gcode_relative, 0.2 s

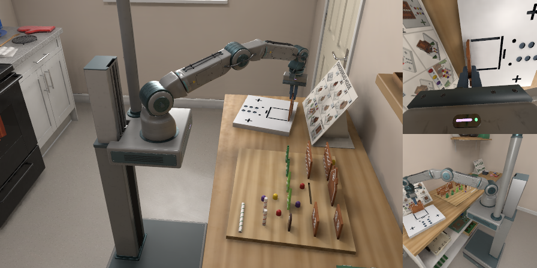R 651 399 135, 0 0 -100, -97 24 0, 6. Base. Camera 395 -1272 984, -10 83 -55, 99 11 -1

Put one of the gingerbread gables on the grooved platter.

G91 G1 X-0.1 Y0.8 Z-2.0 A0.0 B0.0 C0.0 S5.0
